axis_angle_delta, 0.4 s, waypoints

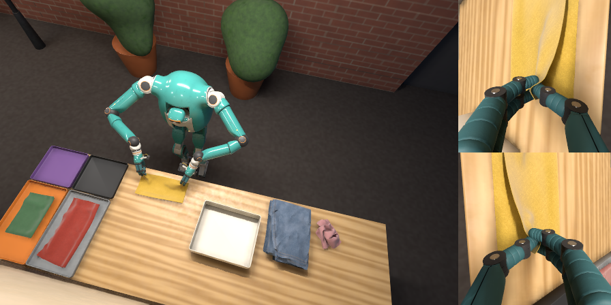R 526 -139 869, 58 34 -74, 79 0 61, 0, tips 0 -4 146, 12 0 146, -12 5 147. L 527 145 870, 58 -34 -74, -79 0 -62, 0, tips 0 4 145, 12 -2 146, -12 -5 147. Base. Camera 1102 514 2483, -48 -6 -87, -23 97 5

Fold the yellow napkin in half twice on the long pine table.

right position: -1.0 -0.1 -1.3; rotation: 0.03 -1.00 -0.02 0.5; thumb: 0.0 2.7 -1.8; index: 0.0 -1.8 -1.1; middle: 0.0 -2.3 -1.2
left position: -1.1 0.0 -1.4; rotation: 0.00 -1.00 -0.09 0.5; thumb: 0.0 -2.6 -1.7; index: 0.0 2.0 -1.2; middle: 0.0 2.3 -1.3
base: 0.1 0.0 0.0
